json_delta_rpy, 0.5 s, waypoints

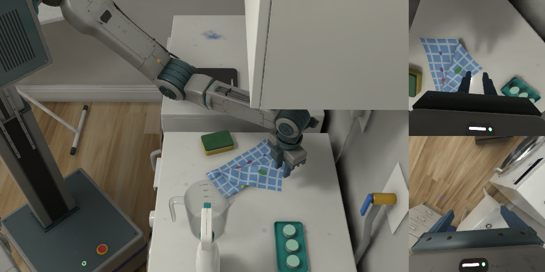R 723 -239 180, 0 0 -100, 0 100 0, 110. L 709 476 83, 0 0 -100, 98 -22 0, 26. Camera 1110 -179 1102, -48 43 -76, 69 73 -2

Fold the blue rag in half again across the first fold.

{"right": {"position": {"x": 0.5, "y": -0.2, "z": -0.3}}, "left": {"position": {"x": 3.2, "y": -10.9, "z": -71.1}, "rotation": {"roll": 0.5, "pitch": 0.5, "yaw": -2.6}}}
